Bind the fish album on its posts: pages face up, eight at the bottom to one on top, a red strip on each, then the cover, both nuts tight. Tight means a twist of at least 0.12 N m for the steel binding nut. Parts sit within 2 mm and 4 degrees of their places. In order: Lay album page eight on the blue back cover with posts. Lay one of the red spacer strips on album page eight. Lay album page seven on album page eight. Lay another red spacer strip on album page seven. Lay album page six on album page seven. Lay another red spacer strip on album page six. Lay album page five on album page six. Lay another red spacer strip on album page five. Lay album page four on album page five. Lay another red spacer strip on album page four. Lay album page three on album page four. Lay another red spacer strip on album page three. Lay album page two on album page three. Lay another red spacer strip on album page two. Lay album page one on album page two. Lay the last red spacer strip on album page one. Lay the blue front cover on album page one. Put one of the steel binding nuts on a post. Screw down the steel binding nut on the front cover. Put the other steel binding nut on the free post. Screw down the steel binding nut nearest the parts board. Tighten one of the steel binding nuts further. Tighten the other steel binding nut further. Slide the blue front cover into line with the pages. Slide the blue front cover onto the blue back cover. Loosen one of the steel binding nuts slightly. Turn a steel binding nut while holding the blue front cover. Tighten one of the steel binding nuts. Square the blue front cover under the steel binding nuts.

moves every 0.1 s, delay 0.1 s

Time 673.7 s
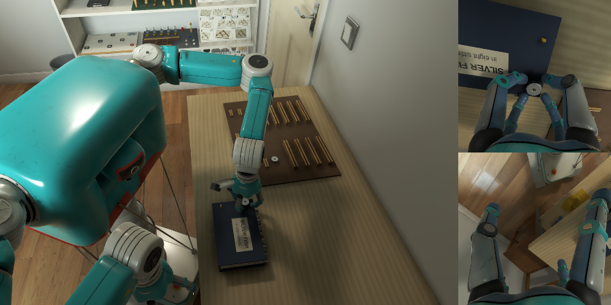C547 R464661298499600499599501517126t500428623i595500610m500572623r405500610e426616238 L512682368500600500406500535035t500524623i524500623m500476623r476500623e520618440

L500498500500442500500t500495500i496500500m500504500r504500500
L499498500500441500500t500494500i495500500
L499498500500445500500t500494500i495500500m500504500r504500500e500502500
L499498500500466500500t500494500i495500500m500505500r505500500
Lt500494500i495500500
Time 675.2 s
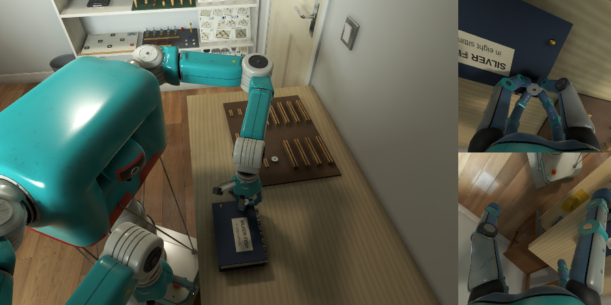C547 R464661298499600499599501517126t500428623i595500610m500572623r405500610e426616238 L512682368500600499409500541019t500515623i517500623m500483623r484500623e520618440

L499498500500559500500t500488494i485500492m500514493r513500493
L499498500500559500500t500487494i483500491m500516492r515500492
L499498500500559500500t500488494i484500492m500515492
L499498500500559499500i485500493m500514493r514500493e500495499
L499498500499559499500
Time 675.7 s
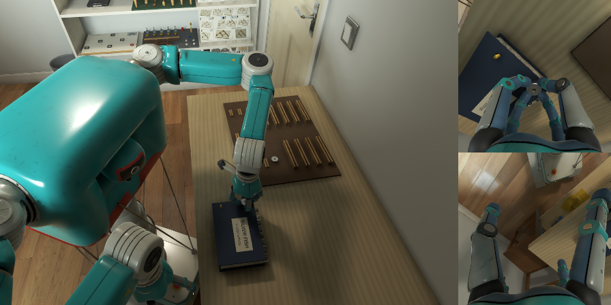C547 R464661297499600499599501517126t500428623i595500610m500572623r405500610e426616238 L512682368500600500497500600019t500515623i517500623m500483623r484500623e520617440

L498498500500559500500i485500492
L498498500500559500500i484500491m500515492r515500492
L498498500500559500500t500486493i482500490m500517491r517500491e500497498
L498498500500560500500t500485492i480500489m500519490r519500490
L498498500500559500500t500484492i479500489m501520489r520500489
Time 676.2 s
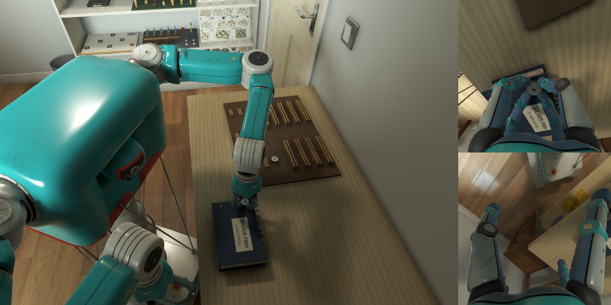C547 R464661298499600499599501517126t500428623i595500610m500572623r405500610e426616238 L512682368500600500589500546019t500515623i517500623m500483623r484500623e520615440

L498498501500559500500e500497499
L498498501500559500500i479500488
L498498501500559500500
L499498501500558500500e500496499
L499498501500558500500
